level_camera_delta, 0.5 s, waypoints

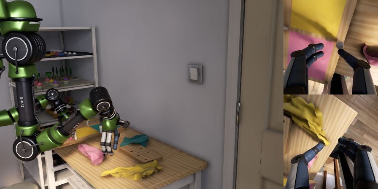R -134 459 1075, 0 100 0, -35 0 -94, 38, tips 0 -28 145, 12 27 146, -12 27 147. L -425 546 1516, 11 96 25, 73 9 -67, 36, tips 0 27 145, 12 -26 146, -12 -26 146. Base. Camera 1383, -1 21 98, 100 3 0

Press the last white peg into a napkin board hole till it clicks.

R500500500t500500500i500500500m500499500 L502512502500500500501t500500500i500500500m500501500 B500500500
